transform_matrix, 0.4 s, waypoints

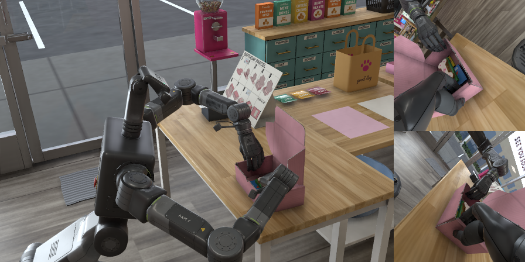R 543 -113 819, 23 21 -95, -21 96 16, 4, tips 15 36 125, 22 54 127, 4 55 125, -11 56 121, -27 58 108. L 521 128 810, 8 15 -98, -18 97 14, 4, tips 16 -39 122, 20 -58 124, 4 -58 123, -12 -59 120, -28 -58 108. Base. Camera 153 -1347 1738, 10 89 -45, 99 -14 -5
right matrix: -0.951 -0.208 0.227 0.543 -0.161 0.965 0.208 -0.113 -0.263 0.162 -0.951 0.819; gripper: 0.004; thumb: 0.015 0.036 0.125; index: 0.022 0.054 0.127; middle: 0.004 0.055 0.125; ring: -0.011 0.056 0.121; little: -0.027 0.058 0.108
left matrix: -0.980 -0.181 0.082 0.521 -0.167 0.974 0.155 0.128 -0.108 0.138 -0.985 0.810; gripper: 0.004; thumb: 0.016 -0.039 0.122; index: 0.020 -0.058 0.124; middle: 0.004 -0.058 0.123; ring: -0.012 -0.059 0.120; little: -0.028 -0.058 0.108
base: 0.000 0.000 0.000

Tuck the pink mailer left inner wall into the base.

right matrix: -0.954 -0.204 0.220 0.542 -0.159 0.965 0.207 -0.113 -0.254 0.162 -0.953 0.811; gripper: 0.000; thumb: 0.021 0.068 0.110; index: 0.019 0.034 0.117; middle: 0.005 0.046 0.120; ring: -0.012 0.053 0.120; little: -0.026 0.056 0.107
left matrix: -0.979 -0.189 0.079 0.520 -0.175 0.972 0.156 0.131 -0.106 0.139 -0.985 0.809; gripper: 0.000; thumb: 0.019 -0.065 0.110; index: 0.020 -0.047 0.120; middle: 0.004 -0.053 0.122; ring: -0.012 -0.058 0.120; little: -0.027 -0.059 0.109
